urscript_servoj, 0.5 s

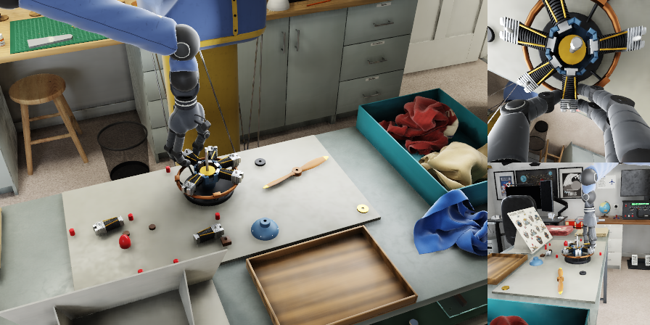R joints 106 45 -119 121 -71 2 -132, 622 -255 96, -4 -2 -100, 43 -90 0, 23, tips 0 -23 175, 15 22 177, -15 24 177. Torso joints 730. Base. Camera 1807 -509 1014, -74 26 -62, 35 94 -1
servoj([1.8432, 0.7919, -2.0836, 2.1177, -1.2352, 0.0296, -2.3049])
rq_move(216)
set_thumb([0.000, -0.023, 0.175])
set_index([0.015, 0.022, 0.177])
set_middle([-0.015, 0.024, 0.177])
set_torso([0.730])
set_base([0.000, 0.000, 0.0000])

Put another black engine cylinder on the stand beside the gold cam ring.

servoj([1.8305, 0.7835, -2.0873, 2.1071, -1.2328, 0.0247, -2.3160])
rq_move(213)
set_thumb([0.000, -0.025, 0.176])
set_index([0.015, 0.024, 0.177])
set_middle([-0.015, 0.025, 0.177])
set_base([0.000, 0.000, -0.0005])
